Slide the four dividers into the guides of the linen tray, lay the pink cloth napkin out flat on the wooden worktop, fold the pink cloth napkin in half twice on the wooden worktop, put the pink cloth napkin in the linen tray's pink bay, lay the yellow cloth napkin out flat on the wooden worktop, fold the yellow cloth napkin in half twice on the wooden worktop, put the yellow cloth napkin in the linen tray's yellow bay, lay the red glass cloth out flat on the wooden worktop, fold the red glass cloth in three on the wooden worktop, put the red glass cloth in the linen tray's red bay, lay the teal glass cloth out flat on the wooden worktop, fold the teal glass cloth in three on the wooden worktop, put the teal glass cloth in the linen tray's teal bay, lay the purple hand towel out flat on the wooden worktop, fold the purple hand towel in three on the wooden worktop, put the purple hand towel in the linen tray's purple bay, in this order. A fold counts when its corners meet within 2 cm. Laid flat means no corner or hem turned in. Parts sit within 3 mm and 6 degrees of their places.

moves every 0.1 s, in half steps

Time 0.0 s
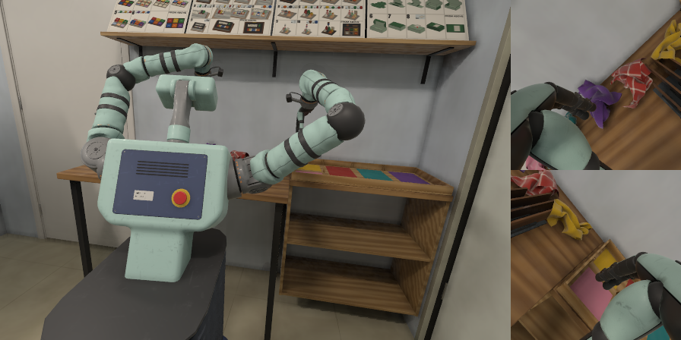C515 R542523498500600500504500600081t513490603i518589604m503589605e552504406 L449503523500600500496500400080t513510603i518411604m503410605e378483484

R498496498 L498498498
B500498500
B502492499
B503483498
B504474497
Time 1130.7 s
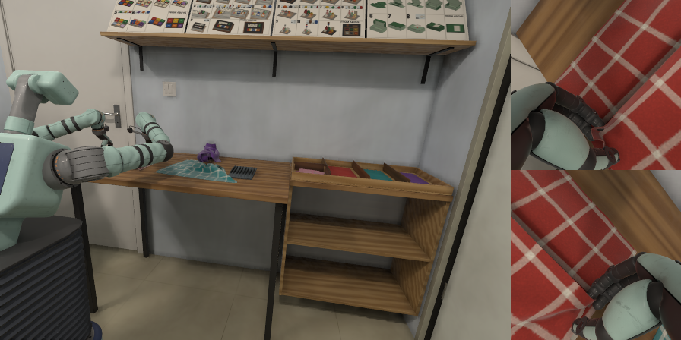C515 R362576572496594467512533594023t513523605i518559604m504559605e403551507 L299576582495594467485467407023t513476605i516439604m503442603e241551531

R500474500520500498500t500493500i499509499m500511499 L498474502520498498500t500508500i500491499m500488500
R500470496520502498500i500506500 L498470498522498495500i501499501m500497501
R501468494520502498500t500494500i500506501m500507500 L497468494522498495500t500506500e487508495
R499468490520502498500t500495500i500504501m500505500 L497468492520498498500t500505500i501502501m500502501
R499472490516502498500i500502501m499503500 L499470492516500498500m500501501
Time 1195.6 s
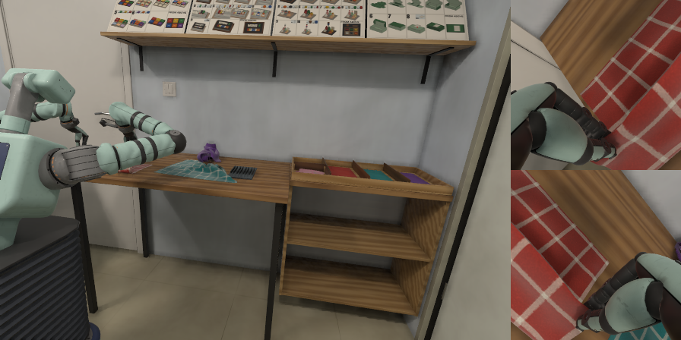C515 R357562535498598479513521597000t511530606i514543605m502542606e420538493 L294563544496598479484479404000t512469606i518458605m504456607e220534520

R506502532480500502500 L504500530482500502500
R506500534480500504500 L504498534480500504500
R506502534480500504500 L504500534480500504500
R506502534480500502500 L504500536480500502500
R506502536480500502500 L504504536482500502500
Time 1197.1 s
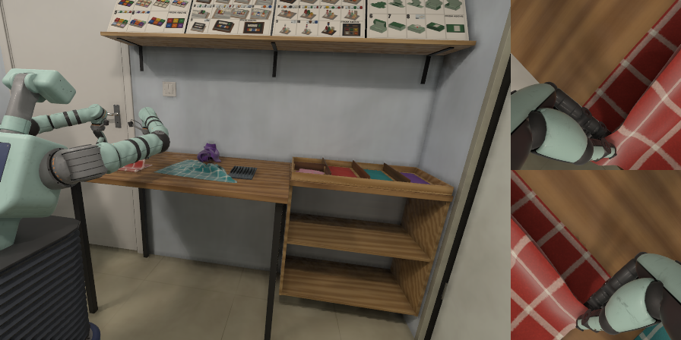C515 R361571559491575435509566575000t511530606i514543605m502542606e399541507 L297571568489576436488435425000t512469606i518458605m504456607e245538529

hold
hold
hold
R500502500 L500500502
R500504504498500500500 L501504506
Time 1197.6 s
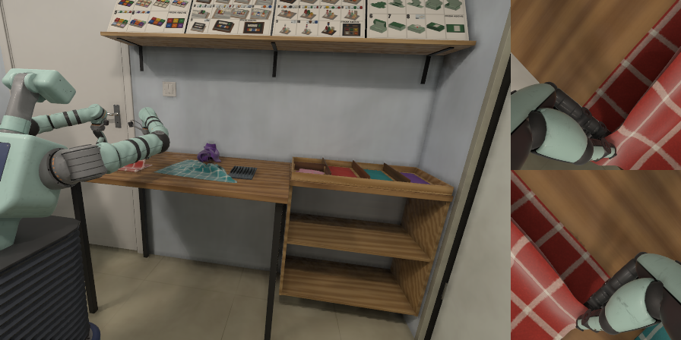C515 R361572559491576435509565575000t511530606i514543605m502542606e399542507 L297571568489576436488435425000t512469606i518458605m504456607e245538529

R501506506 L501506508498500500500
R501508508498498498500 L501506510
R503508510 L503508510498500500500
R503510510498500500500 L503508510
R503512510 L503510510498500500500
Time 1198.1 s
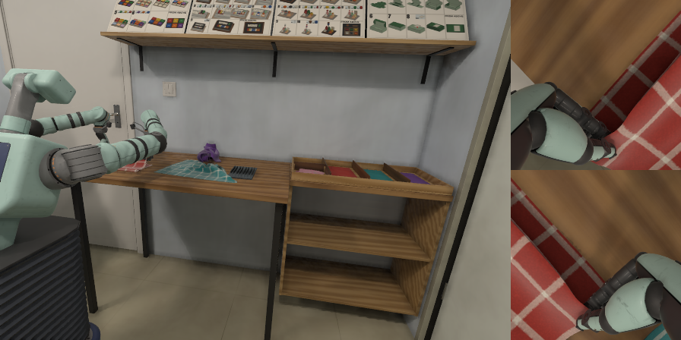C515 R362575562492574433509568573000t511530606i514543605m502542606e395543509 L298574572489574434488433427000t512469606i518458605m504456607e249540530

R503510508 L503510510
R503508508 L501510510
R503508508 L501510508504500502500
R501508506502500500500 L501510506
R500504502 L500508502502500500500
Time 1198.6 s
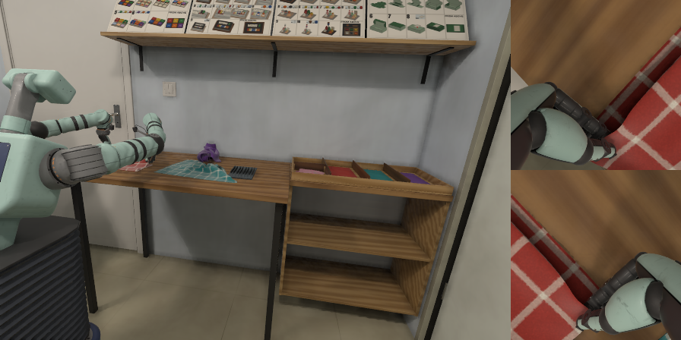C515 R362578565492574433509568573000t511530606i514543605m502542606e392545510 L299578575488574434488433426000t512469606i518458605m504456607e253542530

R500500500
hold
hold
hold
hold
R500498498 L500496500
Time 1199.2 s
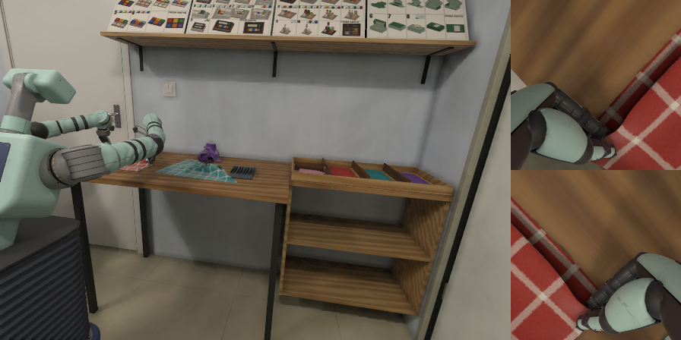C515 R362579566492574433509567573000t511530606i514543605m502542606e391545510 L299579576489575434488434426000t512469606i518458605m504456607e253542530

R500498500 L500496502
R500496504 L500496504
R501496506 L500496504
R501496506 L501496506
R501496506502500500500 L501496508
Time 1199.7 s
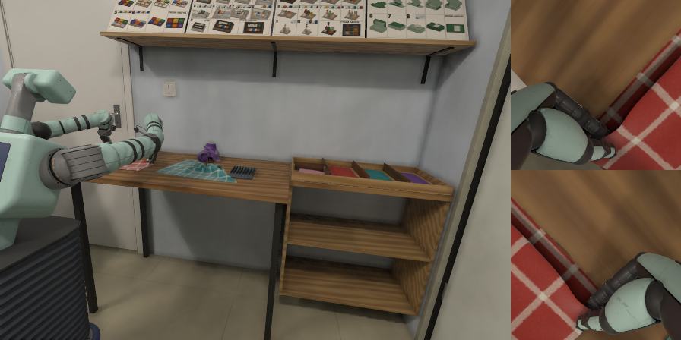C515 R362579568492574433509567573000t511530606i514543605m502542606e388545511 L299579578489575434488433426000t512469606i518458605m504456607e257542530

R500496504 L500496504
R500496502 L500496500500500500500
L500496498
hold
hold
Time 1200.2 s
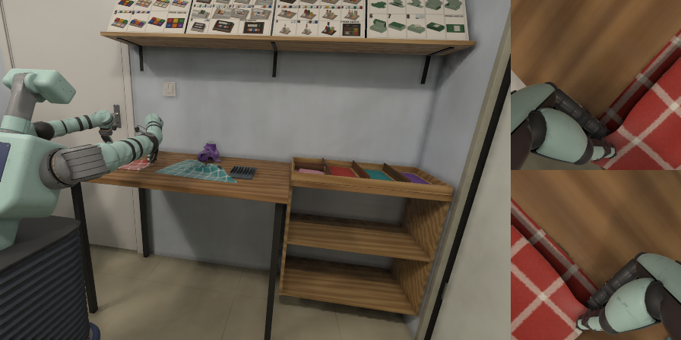C515 R363579570492574434509567574000t511530606i514543605m502542606e385544511 L299579580489574434488433427000t512469606i518458605m504456607e260541530

hold
hold
R499496492
L497496494
hold
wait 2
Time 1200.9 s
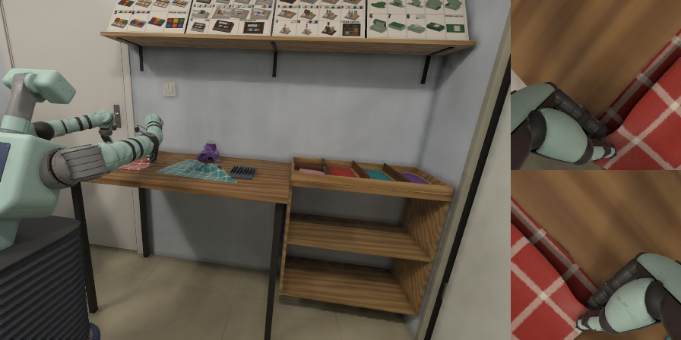C515 R363579570492574434509567574000t511530606i514543605m502542606e386544511 L299579580489574434488433427000t512469606i518458605m504456607e260541530

R502496496502500500500t503517494i502489496m501496498 L497498492504500500500t502484494i499508496m499506496
R502496496506500499500t503512496i503493497m501498498 L497498492506500499500t501489496i499504498m499504497
R500496496508500499500t502501498i503503500m501506499 L497496494508502497500t501500498i500495499m499496498
R500496496508500499500t501505498i502502500m501502499 L499494494508502497500t501498499i500498500m500499499
R500496496508500499500t501500498i501510500m501507500 L497496494508500499500t501504499i500493499m501493499
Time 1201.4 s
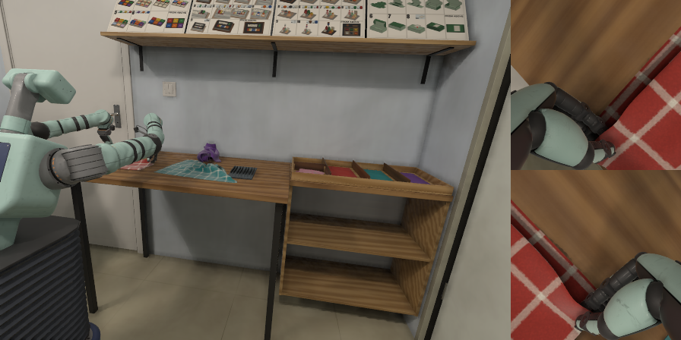C515 R363579570492578438510562578002t512529605i517542606m503546605e389545511 L299579579489579439487438423001t513468604i518454605m503454605e255542530

R501496494506500499500t501503498i501508499m501503500 L500496496508500499500t500503500i500495500m501496500
R502496496506502499500t501497499i501515498m500507500 L500494496508500499500t500506500i500494500m500495500
R500496498508502499500t500498500i500505500m500502500 L500494496506500497500t500503500
R500494496508500499500t500495501i500503501m500503500 L498496498506500497500t500503500m500498500e498514500
R500494496508500499500t500496501m500502500 L498496498508500499500t500502500i500498500m500498500
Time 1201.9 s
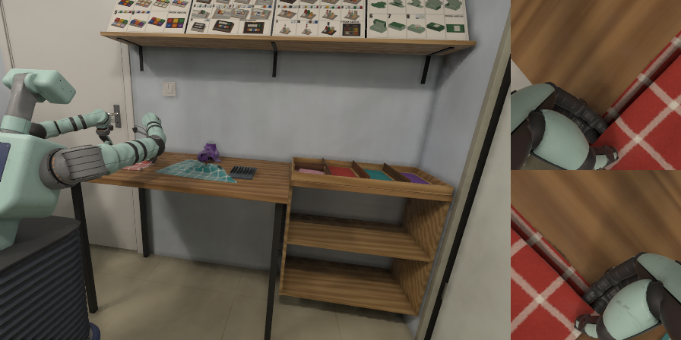C515 R363579570493582444511557582013t513527604i518554605m504552605e393546509 L299579580490583445486444419013t513473604i518448605m503448605e251543530

R500496496508500499500 L498496496508500499500
R500496496508500499500t500497500i500501500m500502500 L500494496508500499500t500502500i500498500m500498500
R500494498508500499500 L500496498508500499500
R500494498508500499500t500498500m500502500 L500496498508498499500t500502500m500498500
R500496498506500499500i500501500 L500496498508498497500i500499500
